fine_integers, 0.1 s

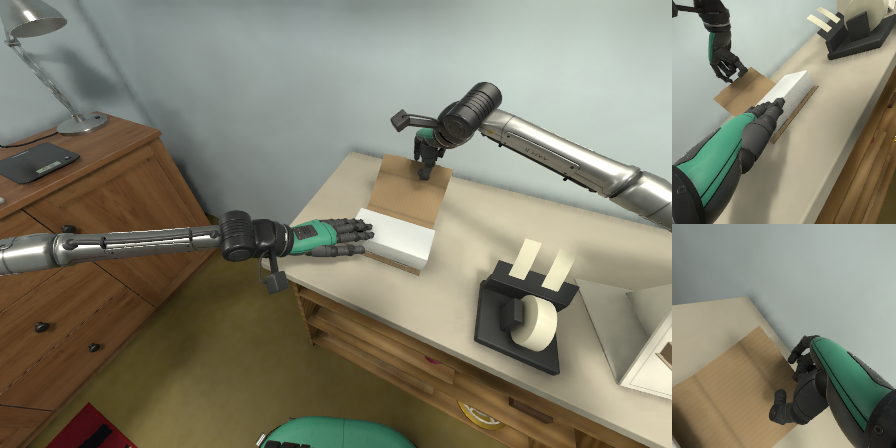R 677 -147 104, 6 0 -100, 100 3 6, 25, tips 16 22 107, 15 82 109, 6 43 74, -10 40 66, -21 39 59. L 464 41 4, 8 -28 -96, -56 78 -28, 30, tips 56 -104 74, 27 -143 98, 4 -154 100, -18 -146 96, -39 -121 88. Base. Camera 173 7 455, 67 6 -74, 8 -100 -1
67744,-14709,10401,21527,22297,702,2541,1626,2206,10658,1517,8160,10930,633,4333,7388,-981,4019,6602,-2090,3932,5947,46428,4057,415,9258,-29620,4636,3021,5589,-10363,7416,2669,-14323,9756,444,-15444,10024,-1768,-14614,9617,-3936,-12056,8828,0,0,0

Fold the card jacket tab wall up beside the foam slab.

65376,-13410,12026,22370,21608,465,2359,1630,2237,10659,1552,7906,10910,635,4334,7397,-985,4020,6601,-2061,3934,5958,46290,4252,-442,9318,-29425,3924,1521,5590,-10357,7424,2663,-14355,9811,352,-14574,10900,-1873,-13777,10459,-3989,-12272,8531,7,17,1
